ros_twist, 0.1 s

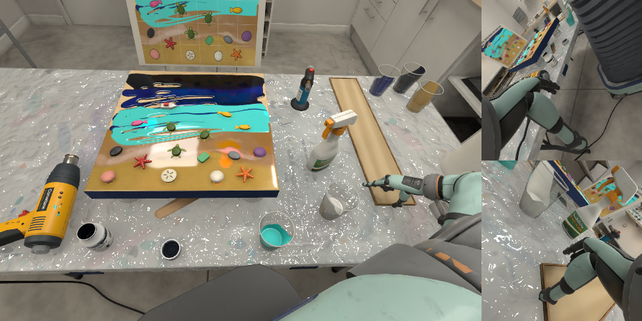R 203 -546 21, 11 5 -99, 89 44 12, 56, tips 14 -6 103, 13 88 104, 5 36 62. L 270 518 101, -7 -3 -100, -41 91 0, 81, tips 13 16 100, 18 -95 101, 3 -95 102. Base. Head -25 50. Camera 116 -32 611, 49 -27 -83, -42 -91 5

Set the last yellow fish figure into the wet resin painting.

right_twist: {linear: {x: 0.007, y: -0.002, z: 0.001}, angular: {x: 0.00, y: 0.00, z: 0.00}}
right_gripper: {position: 0.055}
right_thumb: {thumb_x: 0.000, thumb_y: 0.000, thumb_z: 0.000}
right_index: {index_x: 0.000, index_y: 0.000, index_z: 0.000}
right_middle: {middle_x: 0.000, middle_y: 0.000, middle_z: 0.000}
left_twist: {linear: {x: 0.000, y: 0.000, z: 0.000}, angular: {x: 0.00, y: 0.00, z: 0.00}}
left_gripper: {position: 0.081}
left_thumb: {thumb_x: 0.000, thumb_y: 0.000, thumb_z: 0.000}
left_index: {index_x: 0.000, index_y: 0.000, index_z: 0.000}
left_middle: {middle_x: 0.000, middle_y: 0.000, middle_z: 0.000}
cmd_vel: {linear: {x: 0.000, y: 0.000}, angular: {z: 0.00}}
head: {pan: 0.00, tilt: 0.00}
